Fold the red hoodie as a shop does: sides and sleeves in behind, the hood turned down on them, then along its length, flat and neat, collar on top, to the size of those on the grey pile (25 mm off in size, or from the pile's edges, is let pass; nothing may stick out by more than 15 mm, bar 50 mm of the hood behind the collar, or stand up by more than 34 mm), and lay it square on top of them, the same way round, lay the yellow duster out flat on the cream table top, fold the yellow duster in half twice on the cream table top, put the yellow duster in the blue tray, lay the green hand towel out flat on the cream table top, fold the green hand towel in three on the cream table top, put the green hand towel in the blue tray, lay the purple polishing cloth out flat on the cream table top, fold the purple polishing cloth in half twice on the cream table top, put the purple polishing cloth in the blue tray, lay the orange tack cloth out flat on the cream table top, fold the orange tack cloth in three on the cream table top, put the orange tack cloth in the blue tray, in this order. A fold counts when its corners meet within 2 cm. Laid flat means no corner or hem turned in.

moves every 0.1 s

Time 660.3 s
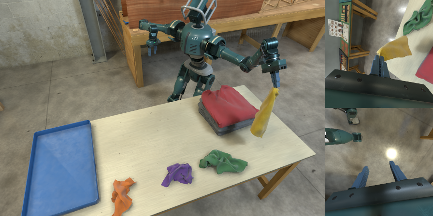C544 R480717638493600494437491422060e458681710 L647656446522575437473567569002e641673528

hold
hold
hold
hold
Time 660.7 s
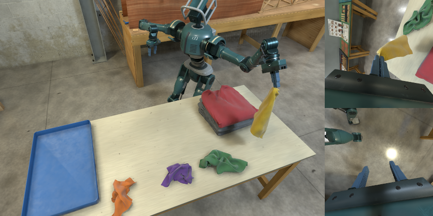C544 R480717638493600494437491422060e458681710 L647656446522575437472567569002e641673528

hold
hold
hold
hold
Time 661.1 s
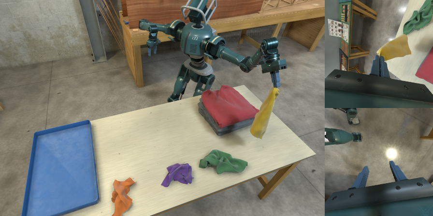C544 R480717638493600494437491422060e458681710 L647656446522575437472567569002e641673528

hold
hold
hold
hold
